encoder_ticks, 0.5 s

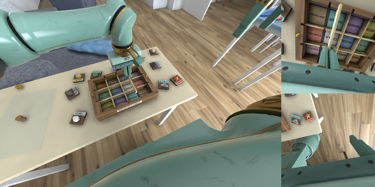R joints 40 129 -14 114 164 -110 46, 335 -461 1085, 0 0 -100, 0 -100 0, 110. L joints 112 -3 -95 82 -115 105 53, 470 -89 905, 0 1 -100, -2 100 1, 4. Torso joints 212. Base. Camera 184 -28 1228, 46 -20 -86, -40 -92 0
2508,3515,1888,3346,3913,795,2569,110,3318,2009,972,2978,740,3239,2653,4,212,0,0,2048

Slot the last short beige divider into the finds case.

2511,3515,1885,3346,3912,794,2568,110,3318,2007,972,2977,740,3240,2653,0,212,-8,-21,2045
